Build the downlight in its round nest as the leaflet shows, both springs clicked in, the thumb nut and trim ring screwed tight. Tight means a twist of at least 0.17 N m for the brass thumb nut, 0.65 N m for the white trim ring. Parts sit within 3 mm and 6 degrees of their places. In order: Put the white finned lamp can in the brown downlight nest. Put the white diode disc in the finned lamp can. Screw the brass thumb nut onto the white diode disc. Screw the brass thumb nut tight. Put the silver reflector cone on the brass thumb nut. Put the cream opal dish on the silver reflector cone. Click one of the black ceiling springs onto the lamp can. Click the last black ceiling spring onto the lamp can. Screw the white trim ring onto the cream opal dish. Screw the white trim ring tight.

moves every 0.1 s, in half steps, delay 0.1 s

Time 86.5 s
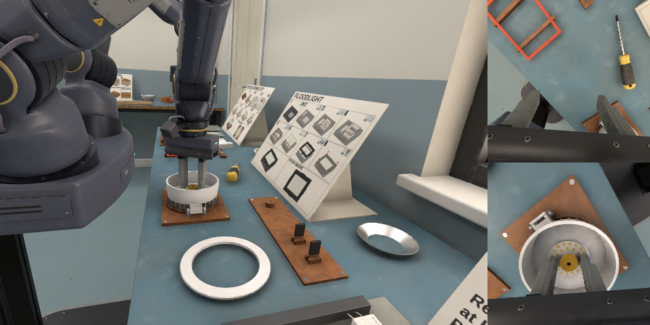C517 R473565396500600500403500524033e491453342 L457528462500600500589500455080e396419467

hold
R498498499500500500467
hold
hold
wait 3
R498500499500514500500
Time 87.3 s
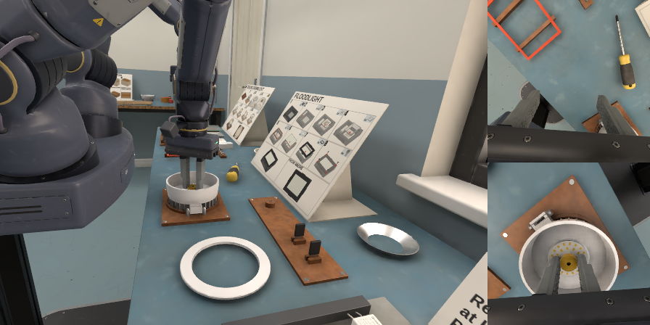C517 R473564396500600500403500524024e491453341 L457528462500600500589500455080e396419467

R498500499500538500500e500500500
R498500499500566500500
R498500499500592500500
R498500499500606500500
R498500499500610500500
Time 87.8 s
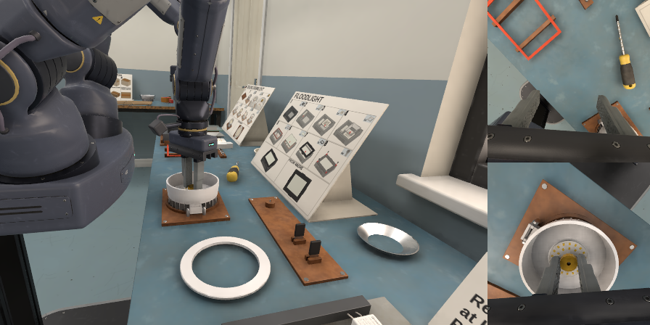C517 R473565396500600500425500566023e490451343 L457528462500600500589500455080e396419467

R498500499500612500500
R498500499500610500500
R498500499500612500500e488486514
R498500499500612500500
R498500499500610500500
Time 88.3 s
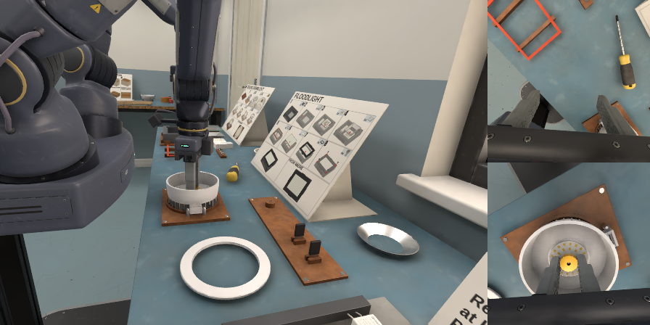C517 R473565396500600500518500598023e486446348 L457528462500600500589500455080e396419467

R498500499500608500500
R498500499500610500500
R498500499500610500500
R498500499500610500500
R498500499500612500500
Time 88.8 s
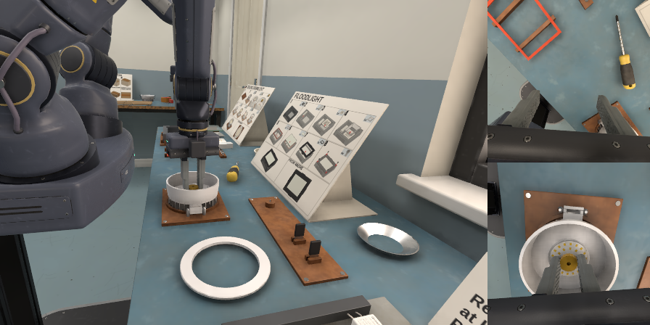C517 R473565396500600500594500535023e481441353 L457528462500600500589500455080e396419467

R498500499500612500500
R497502498500610500500
R497502498500610500500e479488529
R497502498500610500500e479490529
R497502498500608500500
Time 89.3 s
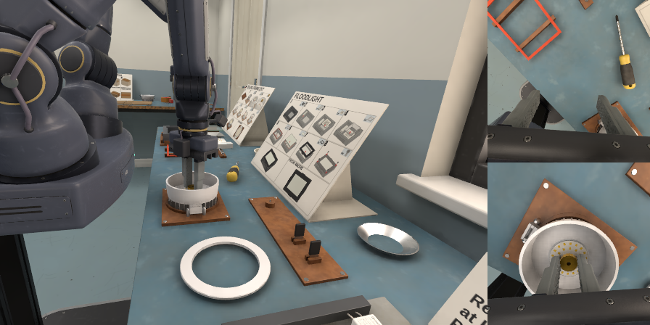C517 R473565396500600500576500436023e474436361 L457528462500600500589500455080e396419467

R497502498500610500500
R497502498500612500500
R497502498500608500500
R496502499500610500500
R497502501500608500500
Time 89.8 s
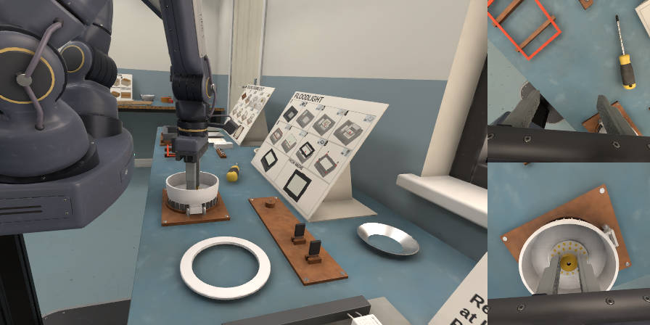C517 R473565396500600500483500401023e466433370 L457528462500600500589500455080e396419467

R497502501500598500500
R497502501500576500500
R497502501500552500514
R497502501500522500509
hold
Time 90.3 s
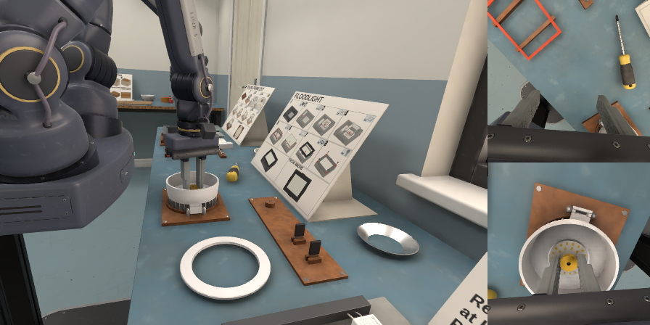C517 R473565396500600500418500443023e460431376 L457528462500600500589500455080e396419467

hold
hold
hold
hold
hold
R499498497500486500500
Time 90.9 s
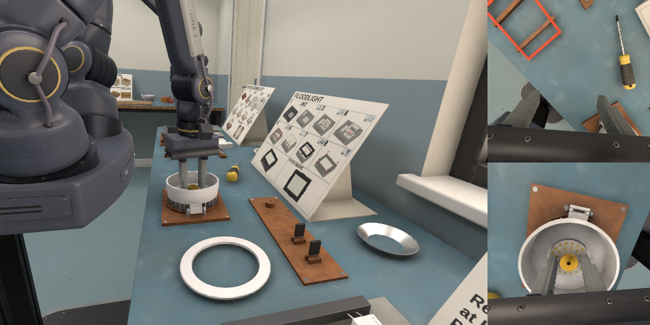C517 R473565396500600500417500445032e460432377 L457528462500600500589500455080e396419467

R499498497500462500500e517502482
R498500499502434501500
R498500499502410501500
R498498499500394500500
R498498499500390500500
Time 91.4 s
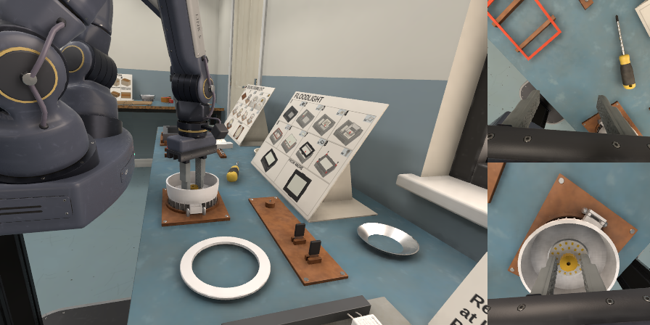C517 R473565396500600500450500413032e464432372 L457528462500600500589500455080e396419467

R499500497500392500500
R499500497500392500500
R498498499500392500500
R498498499500390500500
R498500499500390500500e532518466
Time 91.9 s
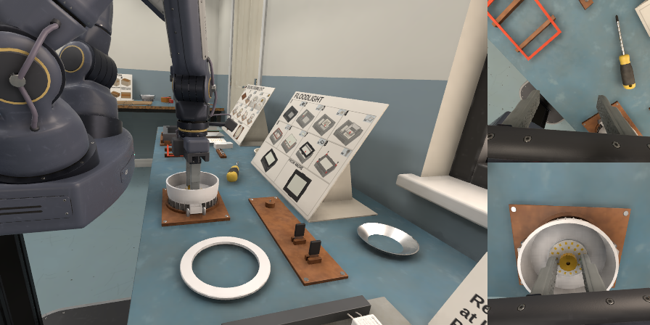C517 R473565396500600500549500413032e471435364 L457528462500600500589500455080e396419467

R498500499500390500500e534520467
R498500499500390500500e530520469
R498500499500390500500
R498500499500390500500
R498498499500392500500
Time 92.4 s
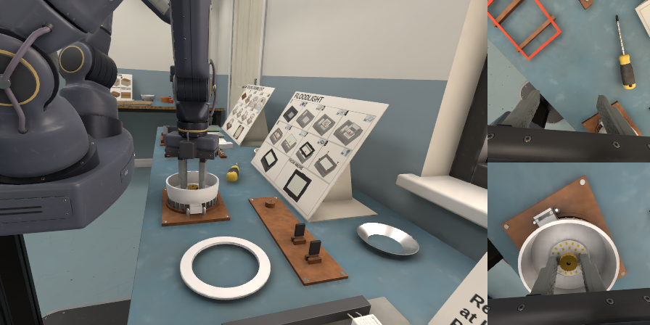C517 R473565396500600500600500499032e479440356 L457528462500600500589500455080e396420467

R498500499500388500500
R498500499500390500500
R499498497500390500500
R498498499502390501500
R498500499502390501500
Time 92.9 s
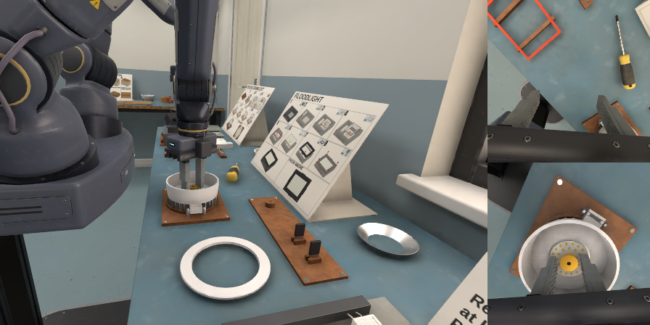C517 R473565396500600499552500585032e485445350 L457528462500600500589500455080e396420467

R500500500501390498500
R498500499501390498500
R498500499500388500500e519524482
R498498499500388500500e519524482
R500498500500390500500e515522484
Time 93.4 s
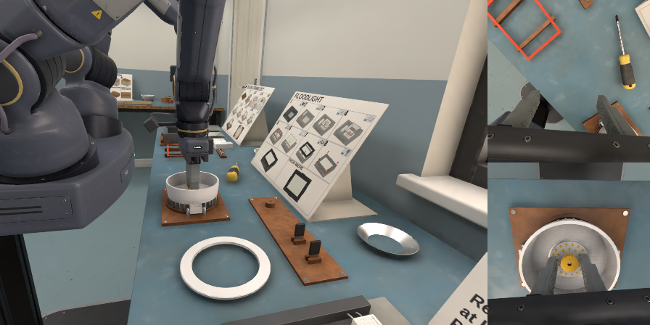C517 R473565396500600500453500588032e489450344 L457528462500600500589500455080e396419467

R498500499500402500500
R497500501500422500500
R497500501500448500500
R498498499500476500500
hold
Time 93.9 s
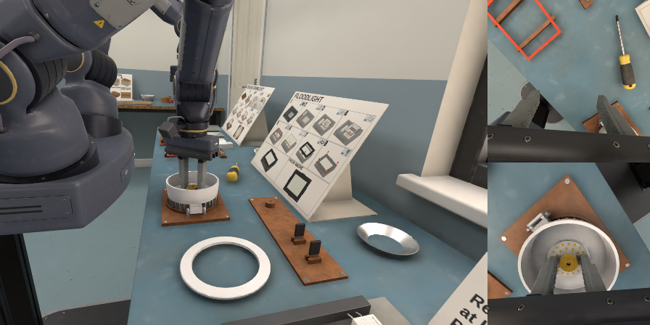C517 R473565396500600500404500526032e492454342 L457528462500600500589500455080e396419467

hold
R498500499
R498500499500502500468
hold
hold
hold
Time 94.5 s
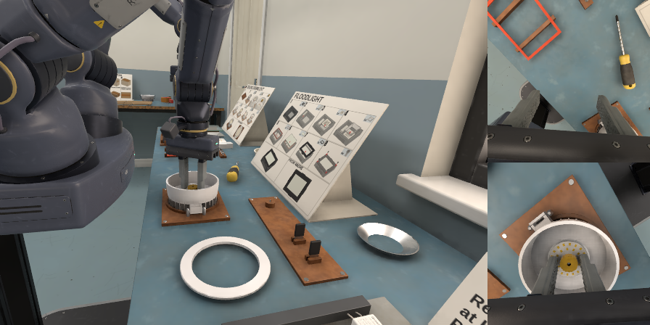C517 R473565396500600500403500525025e492454341 L457528462500600500589500455080e396419467

hold
hold
R500500500500512500500
R500498500501538498500
R498498499501566498500
R497500501500592500500
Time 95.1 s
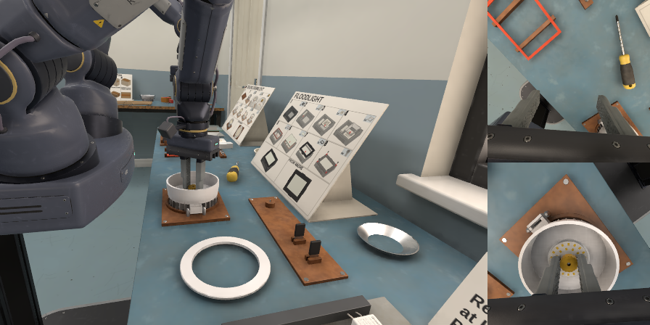C517 R473565396500600500407500537024e492453342 L457528462500600500589500455080e396419467

R498500499500604500500e491488511
R498498499500610500500
R498498499500612500500
R500500500500610500500
R500500500500610500500
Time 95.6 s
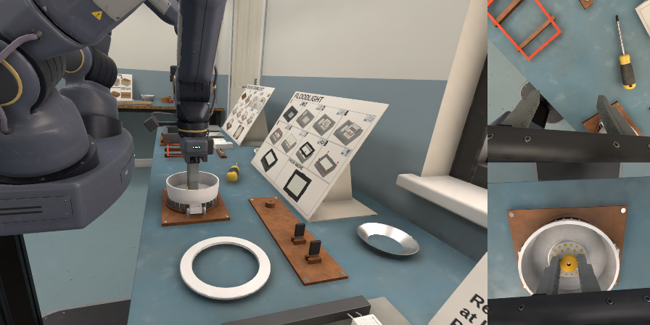C517 R473565396500600500477500597024e488449345 L457528462500600500589500455080e396420467

R498498499500608500500
R498498499498612499500
R498498499498610499500e485484519
R498500499500612500500
R499500497500610500500
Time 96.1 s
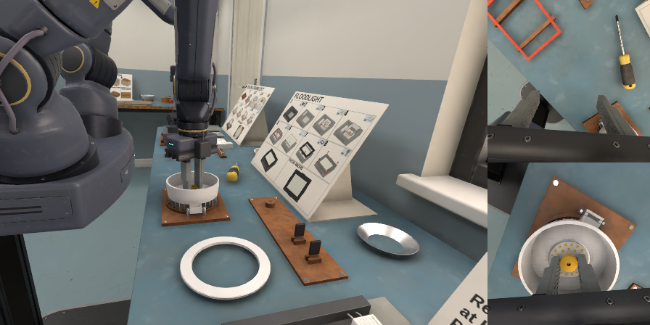C517 R473565396500600500572500569024e484444351 L457528462500600500589500455080e396420467

R499498497500608500500
R498498499500608500500
R497500498500610500500
R497500498499612502500
R497500498499612502500
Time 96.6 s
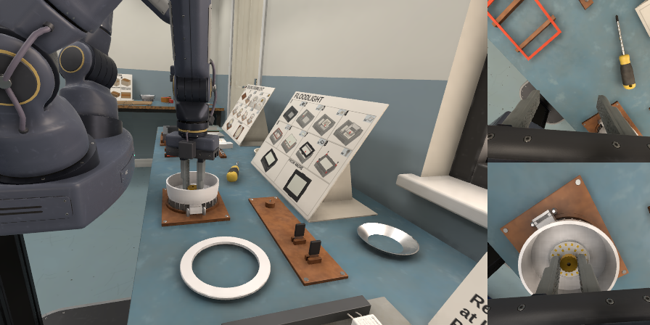C517 R473565396500600500596500473024e478438358 L457528462500600500589500455080e396419467

R497500498499610502500
R497500498500610500500e477488528
R497500498500610500500
R497500498500610500500
R497500498500608500500
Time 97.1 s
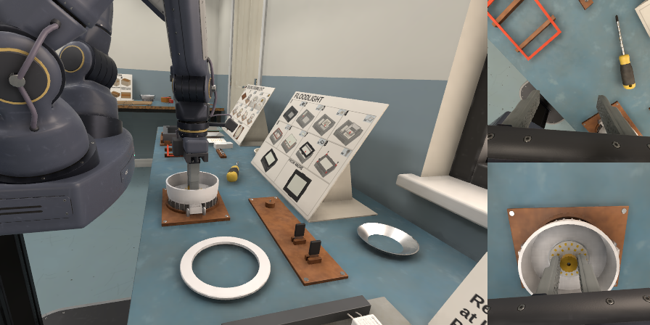C517 R473565396500600500525500403024e470434366 L457528462500600500589500455080e396419467

R496500499500608500500
R496500499500610500500
R497500501500598500500
R497500501500576500500
R497500501500552500514
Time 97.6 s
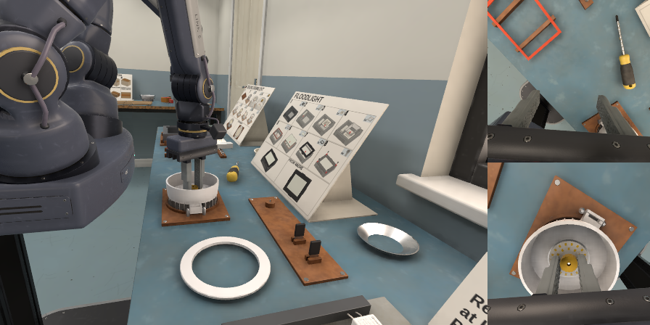C517 R473565396500600500432500427024e462432374 L457528462500600500589500455080e396419467

R497500501500522500509
hold
hold
hold
hold
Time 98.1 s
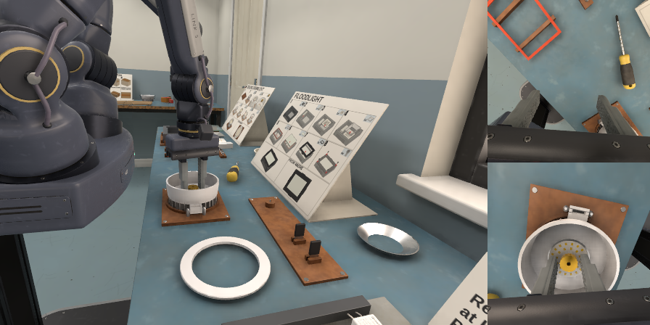C517 R473565396500600500416500445033e460432376 L457528462500600500589500455080e396419467

R499498497502486501500
R499498497500462500500
R498500499500434500500e521504478
R498500499500408500500
R499498497500394500500
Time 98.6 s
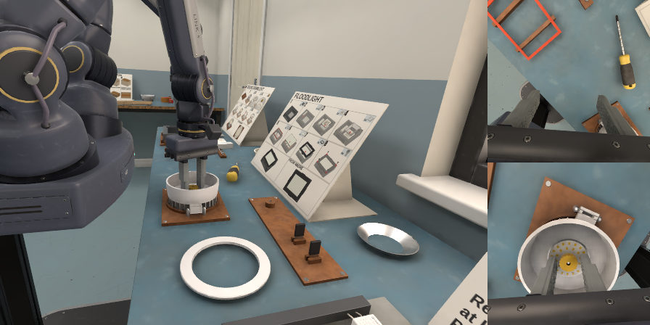C517 R473565396500600500434500424033e463432374 L457528462500600500589500455080e396419467

R498498499500392500500
R498500499500392500500
R498500499500392500500
R498500499500390500500
R498498499500392500500e536516464
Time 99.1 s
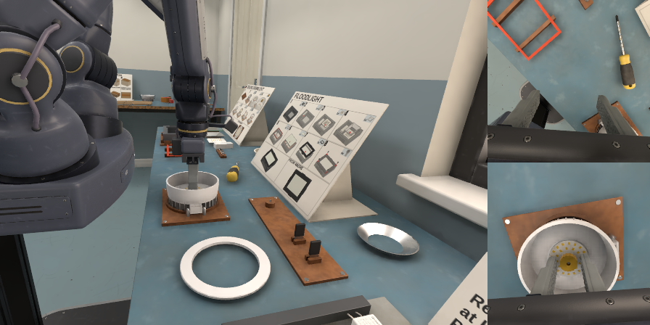C517 R473565396500600500531500405033e470435366 L457528462500600500589500455080e396419467

R498498499500390500500e537520462
R499500497500392500500e530518469
R498500499500390500500
R498500499500390500500
R498500499500392500500
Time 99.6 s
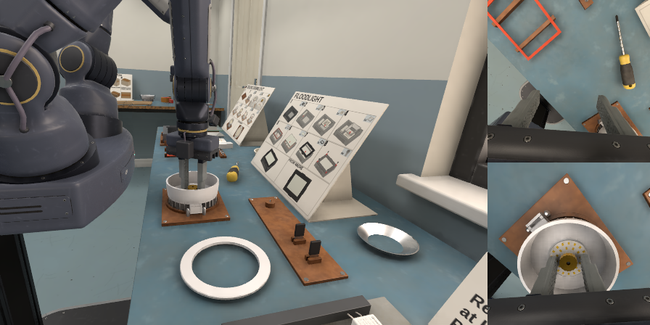C517 R473565396500600500598500479033e479439357 L457528462500600500589500455080e396419467

R498500499500390500500
R498498499500388500500
R498498499500390500500
R498500499500390500500
R500500500500392500500
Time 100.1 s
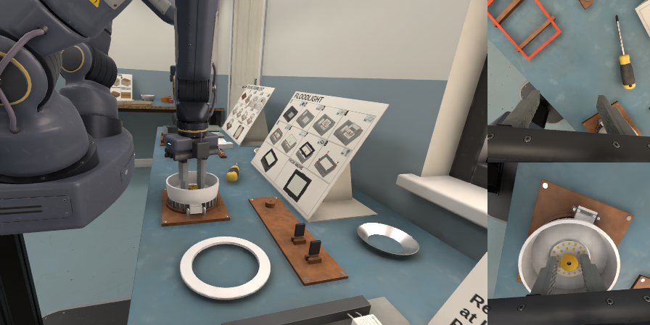C517 R473565396500600500568500574033e485444350 L457528462500600500589500455080e396419467

R500498500500392500500e518522476
R498498499500392500500e518522476
R498500499500388500500
R498500499500390500500
R498500499502390501500
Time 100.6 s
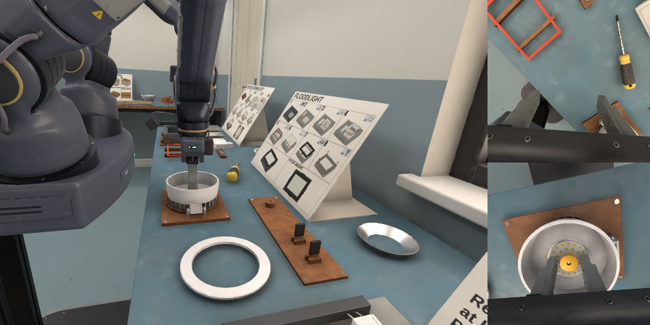C517 R473565396500600499471500596033e489450345 L457528462500600500589500455080e396419467

R497500498502392501500
R498498499501402498500
R500498500501422498500
R498500499500448500500
R498500499500476500500
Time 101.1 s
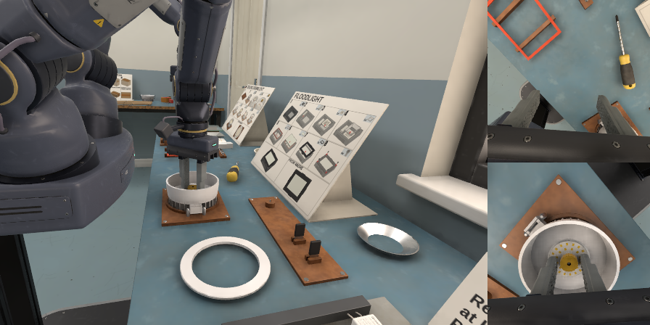C517 R473565396500600500406500534033e492453342 L457528462500600500589500455080e396419467

hold
hold
R498498499500502500467
hold
hold
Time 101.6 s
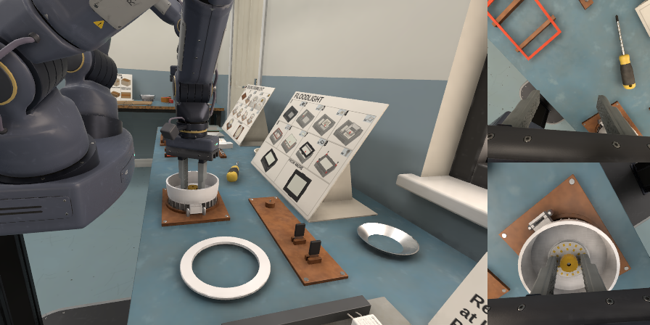C517 R473565396500600500403500525033e492454341 L457528462500600500589500455080e396419467

hold
hold
hold
R500500500500504500500
R500500500500524500500e503502499
R498500499500552500500e499498502
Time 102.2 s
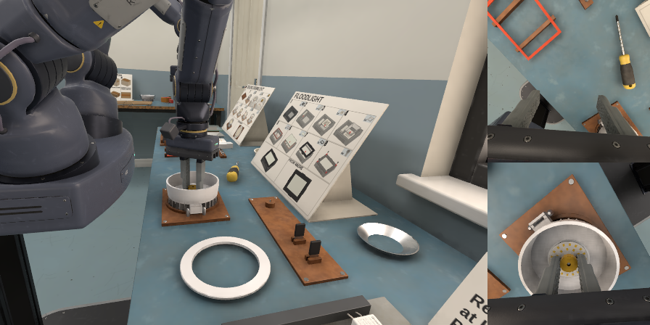C517 R473565396500600500403500526024e492454341 L457528462500600500589500455080e396419467

R498500499500580500500e495490508
R498500499500598500500e490486512
R498500499500606500500e488484514
R498500499500610500500e487484516
R498500499500610500500e488482518
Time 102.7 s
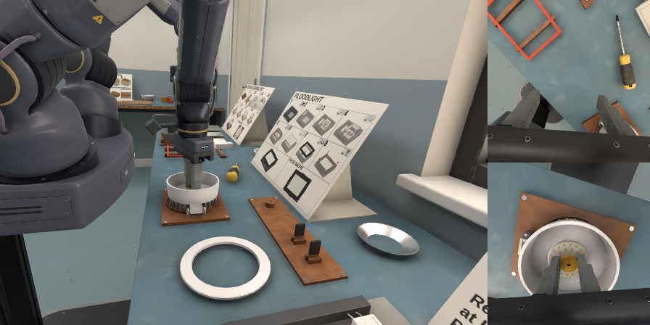C517 R473565396500600500448500586024e490451344 L457528462500600500589500455080e396420467

R498500499500610500500e488482518
R498500499500610500500e486482517
R498500499500608500500e485484519
R499500497500612500500
R498500499500612500500
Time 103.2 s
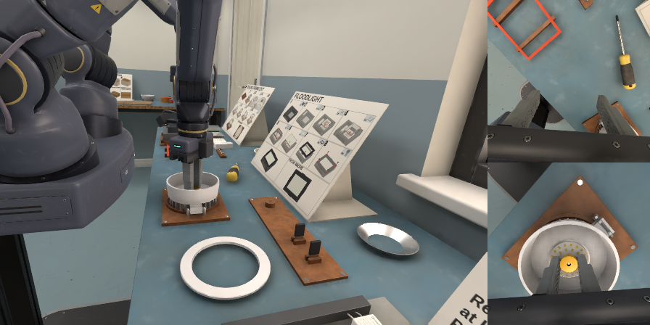C517 R473565396500600500547500588024e486446349 L457528462500600500589500455080e396419467

R498500499500612500500
R499500497500610500500
R499500497500608500500
R498500499500610500500
R497500498500610500500
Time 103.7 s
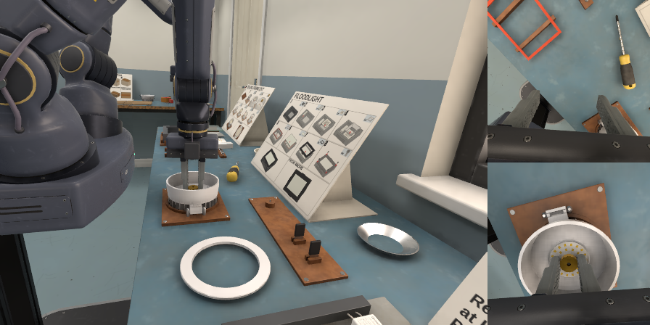C517 R473565396500600500600500503024e480440355 L457528462500600500589500455080e396419467

R497500498499610502500e479488525
R497500498499610502500e479490525
R497500498500610500500e477488528
R497500498500610500500
R497500498500610500500
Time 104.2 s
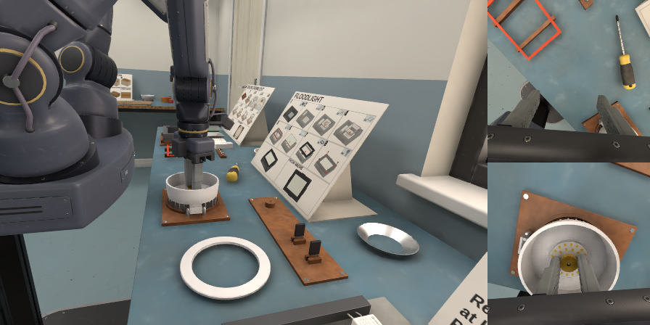C517 R473565396500600500554500416024e474436362 L457528462500600500589500455080e396419467

R497500498500610500500
R496500499500610500500
R496500499500610500500
R497500501500608500500
R497500501500590500500
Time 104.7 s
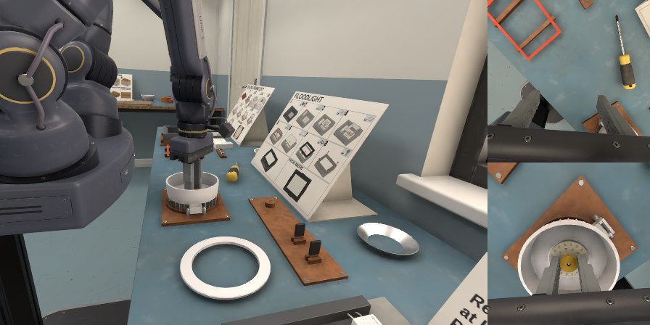C517 R473565396500600500454500411024e465433371 L457528462500600500589500455080e396419467

R497500501500564500514
R497500501500536500509
R497500501500512500500
hold
hold
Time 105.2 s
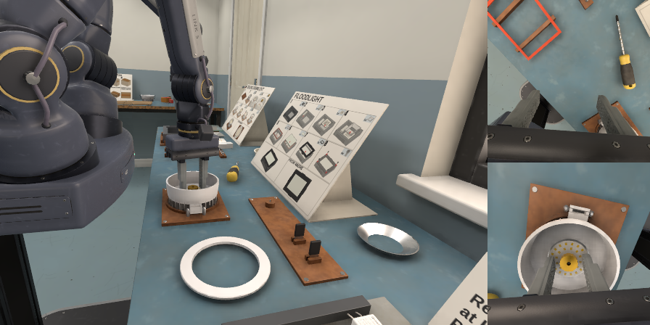C517 R473565396500600500416500445038e461432375 L457528462500600500589500455080e396419467

hold
R499500497500496500500
R499500497500474500500
R498498499500448500500
R498498499500422500500e526504472
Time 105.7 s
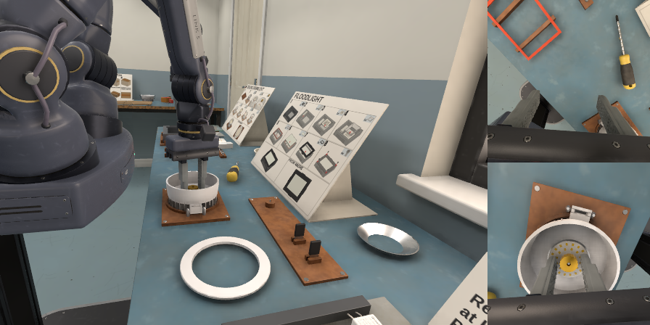C517 R473566396500600500421500438033e462432375 L457528462500600500589500455080e396419467

R498500499502400501500e533508464
R499500497502392501500e531510468
R498498499500392500500e530510469
R498498499500390500500e532512469
R498500499500392500500e530514469
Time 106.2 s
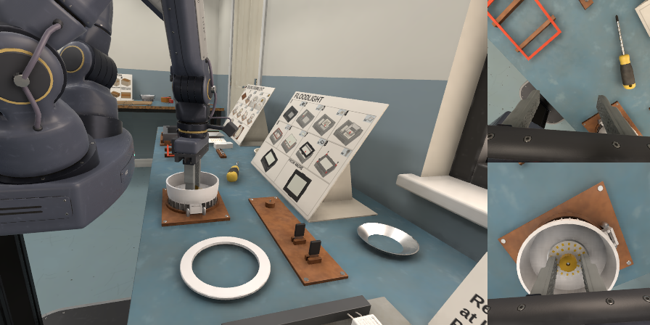C517 R473565396500600500500500400033e469434367 L457528462500600500589500455080e396419467

R498500499500390500500e530516469
R498500499500392500500e530516469
R498500499500392500500e529518471
R498500499500390500500
R498498499500392500500
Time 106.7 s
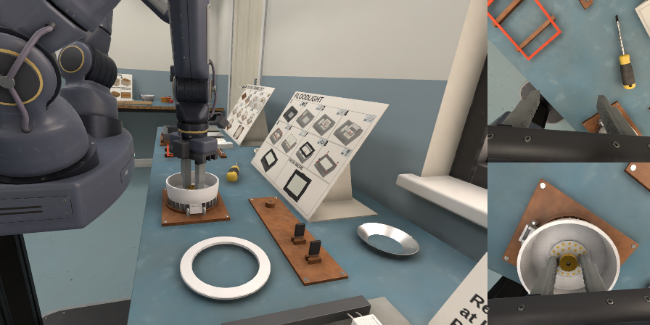C517 R473566396500600500586500450033e478438359 L457528462500600500589500455080e396420467

R498498499500390500500
R498500499500390500500
R498500499500388500500
R498498499500390500500
R498498499500392500500
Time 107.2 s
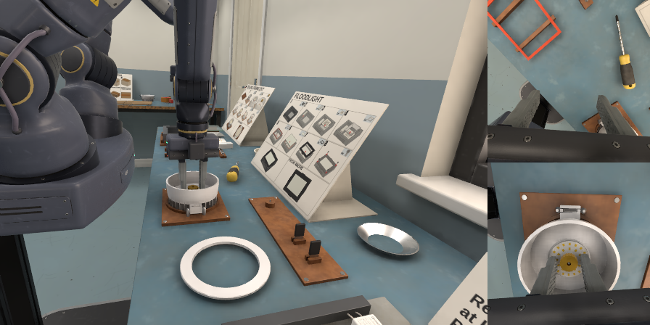C517 R473566396500600500587500549033e483443352 L457528462500600500589500455080e396420467

R498500499500390500500
R498500499502388501500
R498500499502388501500e521524475
R500500500500390500500e519524479
R500498500501390498500e515520484
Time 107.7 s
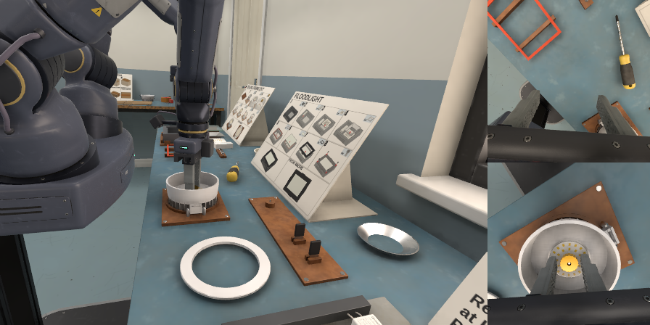C517 R473566396500600500503500600033e488449346 L457528462500600500589500455080e396419467

R498498499501388498500e513518484
R497500498500390500500
R498500499500392500500
R500498500500410500500
R498500499500436500500
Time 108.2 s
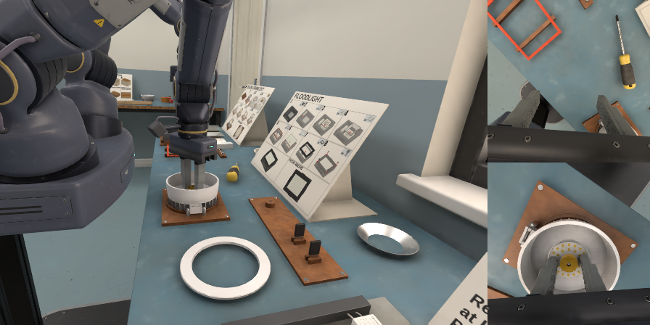C517 R473565396500600500415500553033e492454342 L457528462500600500589500455080e396419467

R497500501500464500500
R498498499500488500500
hold
hold
R498500499500502500467
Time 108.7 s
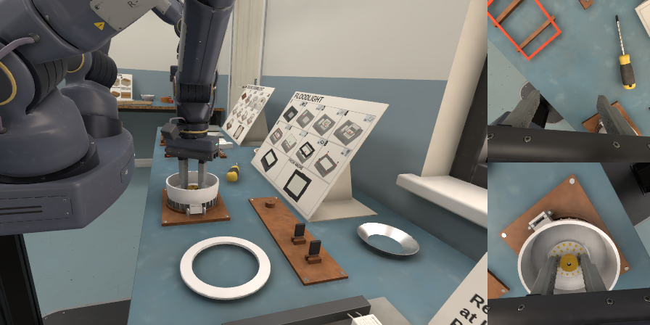C517 R473565396500600500403500524033e492455341 L457528462500600500589500455080e396419467

hold
hold
hold
hold
hold
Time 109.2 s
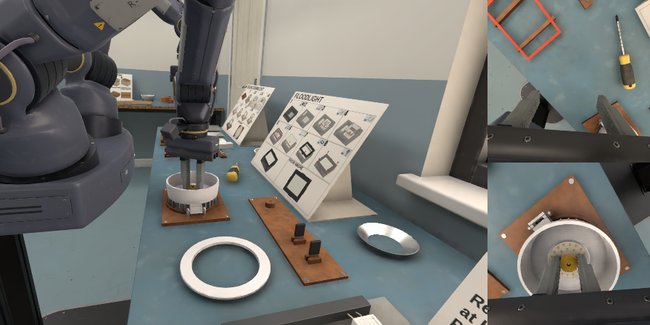C517 R473566396500600500403500525023e492455341 L457528462500600500589500455080e396419467

R498498499500504500500
R498498499500526500500
R498500499500554500500
R497500501500584500500e495492508
R497498501500606500500e493488510
R498500499500614500500e490484512
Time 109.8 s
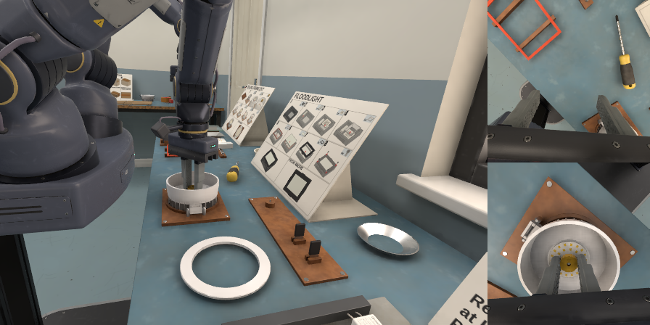C517 R473566396500600500420500560023e492453342 L457528462500600500589500455080e396419467

R498500499500618500500e487482516
R498500499500616500500e486482517
R498500499500616500500e487482520
R498500499500616500500e485482519
R498500499500616500500
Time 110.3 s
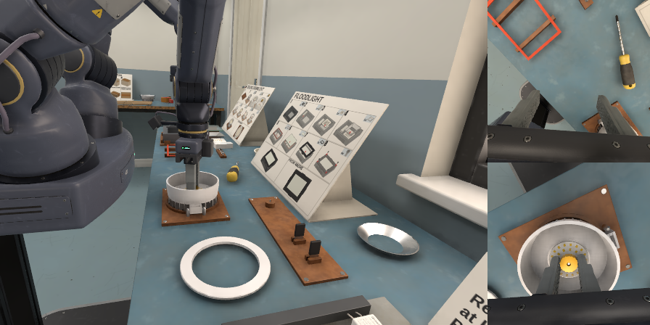C517 R473566396500600500516500599023e488448347 L457528462500600500589500455080e396419467

R498500499500616500500
R498500499500614500500
R498500499500618500500
R499500497500616500500
R499500497500616500500
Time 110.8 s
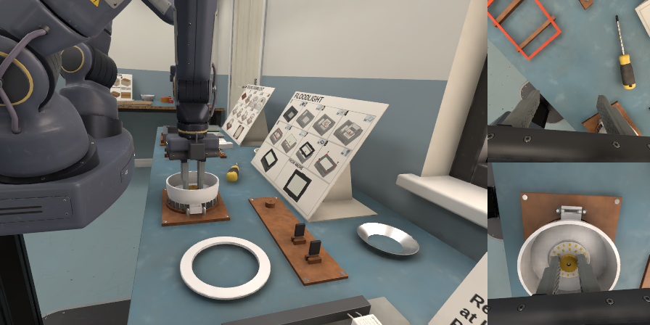C517 R473566396500600500595500531023e483442353 L457528462500600500589500455080e396419467

R498500499500612500500e481486521
R498498499500596500500e485490519
R498498499500572500500e486490517
R498500499500558500500
R498500499500550500500
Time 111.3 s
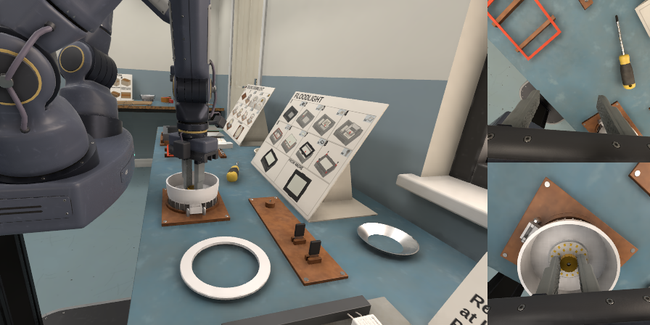C517 R473566396500600500581500442023e477438359 L457528462500600500589500455080e396419467

R498500499500546500500
R498500499500546500500
R498500499500548500500
R498500499500546500500
R498500499500546500500
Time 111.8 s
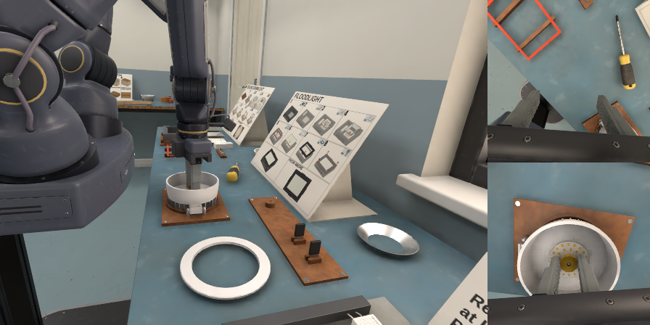C517 R473566396500600500546500411023e474436363 L457528462500600500589500455080e396419467

R497500498500544500500
R497500498500534500500
R497500498500522500500
R497500498500518500500
R498500499500518500500
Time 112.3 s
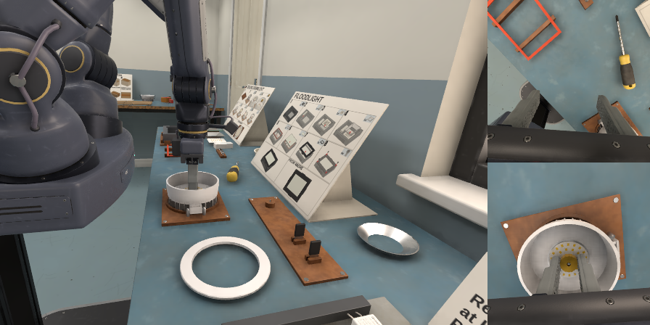C517 R473566396500600500514500401023e471435366 L457528462500600500589500455080e396419467

R498500499500516500500
R498500499500516500500
R498500499500494500500
hold
hold
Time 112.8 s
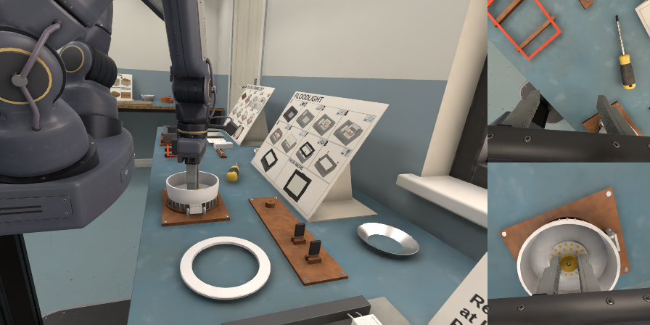C517 R473566396500600500505500400023e470434367 L457528462500600500589500455080e396419467

hold
hold
R498500499500514500500
R498500499500530500500
R498500499500536500500
R498500499500538500500
